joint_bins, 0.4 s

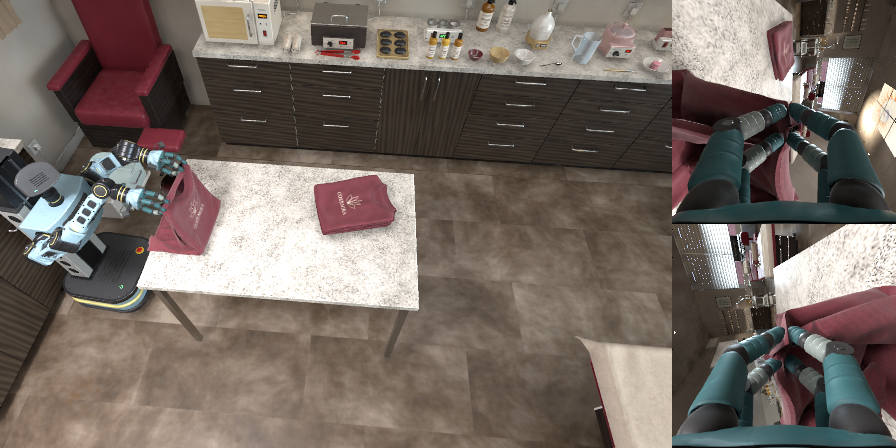R joints 126 5 -75 40 -120 71 35, 684 -84 286, 94 3 -34, -35 1 -94, 0, tips 18 -5 131, 19 10 132, -19 7 131, -19 -9 132. L joints 122 11 -67 49 -129 77 34, 678 121 285, 94 3 -34, 34 -1 94, 0, tips 19 11 129, 19 -5 127, -19 -8 128, -19 10 129. Torso joints 312. Base. Camera 1481 -893 1540, -8 55 -83, 99 16 1

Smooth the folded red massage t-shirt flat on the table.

128 127 128 126 128 127 127 0 128 128 128 128 128 128 128 128 128 128 128 128 128 127 128 127 128 127 127 0 128 128 128 128 128 128 128 128 128 128 128 128 128 130 128 128
